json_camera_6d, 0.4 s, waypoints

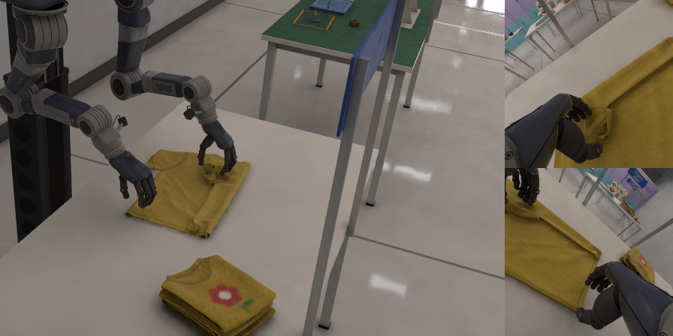R -311 78 1792, -10 87 49, 95 23 -21, 44, tips 15 17 124, 21 76 125, 4 77 126, -12 77 121, -28 79 109. L -120 -6 2006, -28 86 44, -92 -37 15, 56, tips 15 -12 124, 21 -82 126, 4 -83 125, -13 -83 122, -28 -85 109. Base. Camera 1051, 11 -86 -50
{"right": {"position": [-0.311, 0.078, 1.792], "rotation": [0.297, -0.444, 0.846, 0.950, 0.232, -0.211], "gripper": 0.044, "thumb": [0.015, 0.017, 0.124], "index": [0.021, 0.076, 0.125], "middle": [0.004, 0.077, 0.126], "ring": [-0.012, 0.077, 0.121], "little": [-0.028, 0.079, 0.109]}, "left": {"position": [-0.120, -0.006, 2.006], "rotation": [-0.289, 0.359, -0.888, -0.917, -0.371, 0.149], "gripper": 0.056, "thumb": [0.015, -0.012, 0.124], "index": [0.021, -0.082, 0.126], "middle": [0.004, -0.083, 0.125], "ring": [-0.013, -0.083, 0.122], "little": [-0.028, -0.085, 0.109]}, "base": [0.000, 0.000, 0.000]}

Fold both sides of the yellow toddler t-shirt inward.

{"right": {"position": [-0.311, 0.078, 1.792], "rotation": [0.297, -0.444, 0.846, 0.950, 0.231, -0.212], "gripper": 0.045, "thumb": [0.015, 0.017, 0.124], "index": [0.021, 0.076, 0.126], "middle": [0.004, 0.077, 0.126], "ring": [-0.012, 0.077, 0.121], "little": [-0.028, 0.079, 0.109]}, "left": {"position": [-0.240, -0.036, 2.033], "rotation": [-0.293, 0.375, -0.880, -0.925, -0.344, 0.161], "gripper": 0.056, "thumb": [0.015, -0.011, 0.124], "index": [0.021, -0.082, 0.126], "middle": [0.004, -0.083, 0.125], "ring": [-0.013, -0.083, 0.122], "little": [-0.028, -0.085, 0.109]}, "base": [0.000, 0.000, 0.000]}
